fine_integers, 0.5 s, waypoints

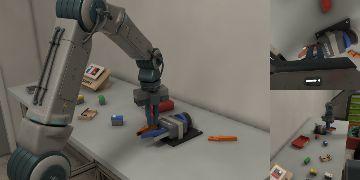R 526 96 73, 1 0 -100, 90 -43 1, 12. Camera -204 -649 550, 63 71 -33, 73 -68 -7
52617,9639,7295,26526,16773,205,1245

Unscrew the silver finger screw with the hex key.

52563,9613,7067,30525,7251,212,45
